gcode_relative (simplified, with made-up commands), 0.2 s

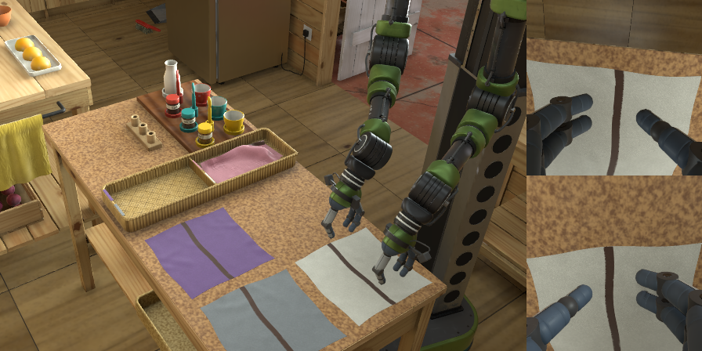R 407 198 78, 0 0 -100, -96 -27 0, 42, tips 0 -30 146, 12 29 147, -12 28 147. L 358 382 79, 0 0 -100, 96 27 0, 42, tips 0 30 146, 12 -29 147, -12 -29 147. Base. Camera 1037 1248 1183, -28 -74 -61, -94 34 3

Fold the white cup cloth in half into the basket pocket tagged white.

T1 G91 G1 X-0.2 Y1.0 Z-10.7 A0.0 B0.0 C0.0 S41.8
T2 G91 G1 X-0.4 Y0.0 Z-10.7 A0.0 B0.0 C0.0 S42.0
